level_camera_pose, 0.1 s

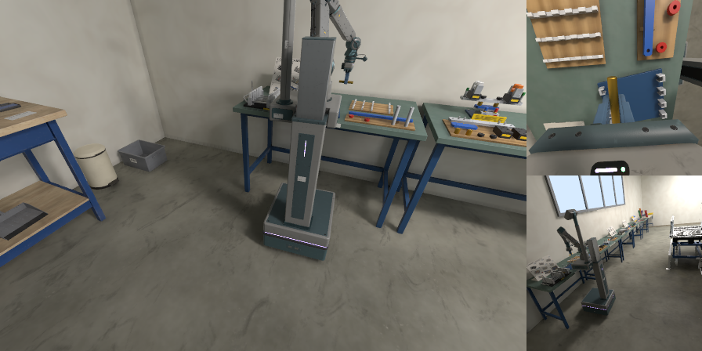R 551 376 1651, 0 100 1, -39 1 -92, 15. Base. Camera 569, 0 57 82, 100 0 0
R638594663500600501461501408015 B500500500

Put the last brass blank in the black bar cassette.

R621594662500600500461500408000
